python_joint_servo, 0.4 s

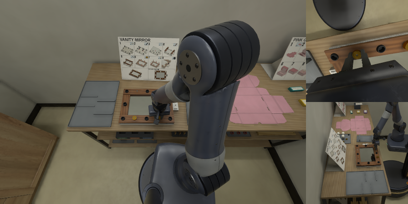R joints -38 32 117 0 31 21, 309 194 858, 0 0 -100, -29 96 0, 25. Torso joints 504. Base. Camera 8 168 1515, 52 10 -85, 20 -98 0
arm.servo_j([-0.661, 0.552, 2.043, 0.001, 0.544, 0.362])
arm.gripper.move(0.025)
torso.move(0.504)
base.move(0.000, 0.000, 0.000)

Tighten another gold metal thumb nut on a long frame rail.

arm.servo_j([-0.662, 0.550, 2.044, -0.001, 0.546, 1.332])
arm.gripper.move(0.015)
